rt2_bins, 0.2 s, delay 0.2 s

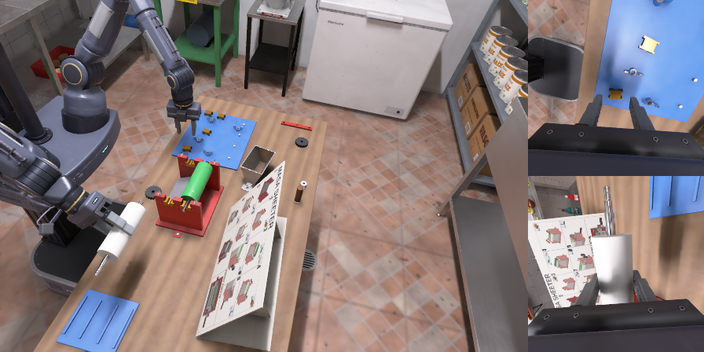R 500 -302 180, 74 3 -67, -67 -3 -74, 51. L 428 210 83, 0 0 -100, 98 20 0, 44. Base. Camera 908 -680 933, -13 67 -73, 96 27 8

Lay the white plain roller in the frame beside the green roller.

0 137 142 132 129 115 128 160 128 128 128 128 128 128 152 128 128 128
